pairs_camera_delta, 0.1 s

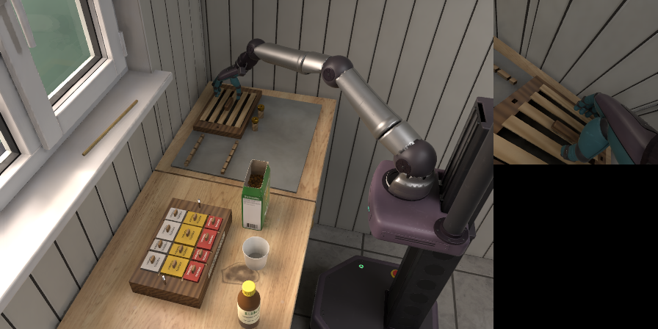R -75 -276 1676, 1 73 69, -96 -19 21, 72, tips 15 5 124, 21 92 126, 4 91 125, -12 91 122, -28 95 107. Base. Camera 1052, -1 -72 -69

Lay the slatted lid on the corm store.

position x=+2 y=+7 z=+10 rotation rx=+0.0 ry=+0.3 rz=+0.3 grip=-19 thumb thumb_x=+0 thumb_y=+13 thumb_z=+0 index index_x=+0 index_y=-8 index_z=+0 middle middle_x=+0 middle_y=-12 middle_z=+0 ring ring_x=+0 ring_y=-12 ring_z=+0 little little_x=+1 little_y=-12 little_z=+2 | base forward=+0 left=+0 turn_left=+0.0
